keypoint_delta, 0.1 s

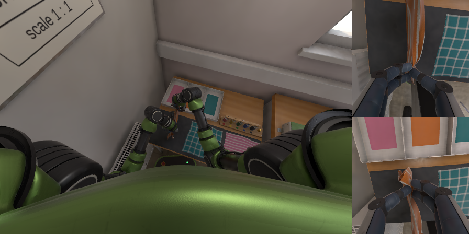R 21 728 389, 2 100 6, 95 0 -32, 0, tips 0 -6 143, 12 9 146, -12 9 146. L -34 727 231, 2 100 7, 95 1 -32, 0, tips 0 6 143, 12 -5 144, -12 -5 144. Base. Head -3 66. Camera 877, 0 91 41, 100 0 0

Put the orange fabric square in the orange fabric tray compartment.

R500498513503499502503499502t500507497i500492497m500492497 L502498513500500500500500500t500495498i500504498m500505498 B500500500 E500499
